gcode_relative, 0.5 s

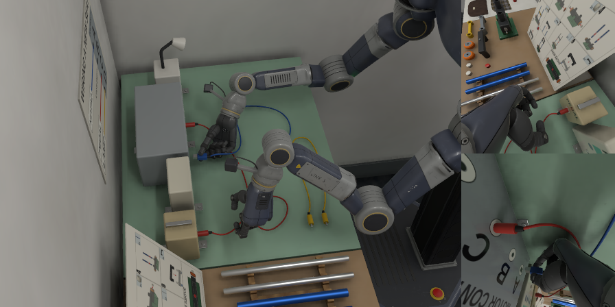R 679 -82 52, 67 74 -2, -10 6 -99, 3, tips 14 33 125, 17 57 127, 7 45 65, -10 43 58, -21 41 52. L 627 198 142, 43 -39 -81, -1 -90 43, 15, tips 17 -26 106, 17 -68 108, 6 -43 74, -10 -40 66, -22 -39 59. Base. Camera 718 954 1306, -7 -63 -77, -99 14 -2

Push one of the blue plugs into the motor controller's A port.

T1 G91 G1 X3.4 Y0.3 Z0.2 A0.0 B1.4 C3.6 S0.3
T2 G91 G1 X0.0 Y0.0 Z0.0 A0.0 B0.0 C0.0 S15.4
